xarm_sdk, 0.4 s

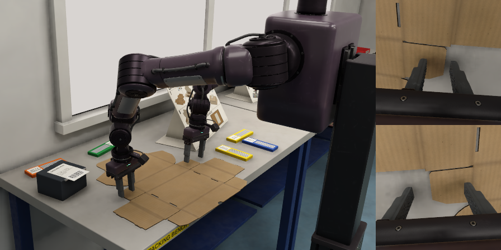R 502 -216 25, 0 10 -99, 11 99 10, 80. L 541 143 26, -1 -10 -99, 11 99 -10, 36. Base. Camera -269 1089 737, 49 -79 -36, -84 -54 4
right.set_servo_cartesian([501.5, -215.8, 25.5, 174.0, -0.4, 173.8])
right.set_gripper_position(619)
left.set_servo_cartesian([541.2, 142.6, 26.1, -174.1, -0.1, 173.6])
left.set_gripper_position(278)
base.move(0.0, 0.0, 0.0)

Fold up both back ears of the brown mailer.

right.set_servo_cartesian([500.8, -216.2, 10.5, 174.0, 0.0, 173.3])
right.set_gripper_position(278)
left.set_servo_cartesian([540.5, 142.4, 11.1, -174.1, 0.1, 173.7])
base.move(0.0, -0.1, 0.0)
